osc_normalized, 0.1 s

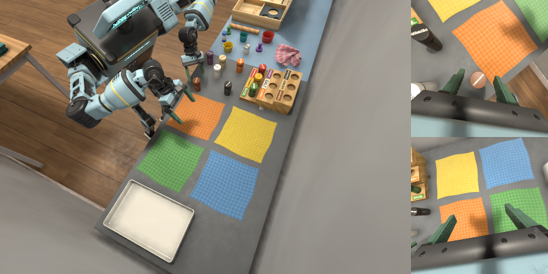R 617 -122 223, 48 13 -87, 26 -97 0, 110. L 457 120 108, 39 -27 -88, -57 -82 0, 65. Base. Camera 1007 -425 927, -31 32 -89, 78 63 -4

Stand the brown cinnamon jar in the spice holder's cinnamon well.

[0.000, 0.000, 0.000, 0.000, 0.000, 0.000, -1.00, 0.000, -0.002, -0.045, 0.000, 0.000, 0.000, -0.19, 0.000, 0.000, 0.000]
